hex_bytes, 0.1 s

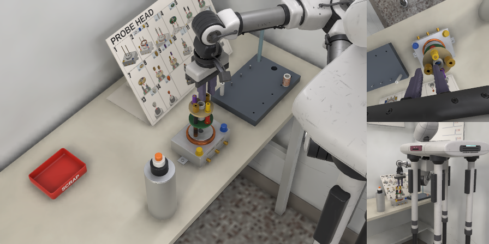R 48 1063 1023, 0 100 0, -75 0 -67, 23. Base. Camera 1258, -1 76 65, 100 1 0

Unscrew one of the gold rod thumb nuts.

8098047FC803802AD2CB4800800800
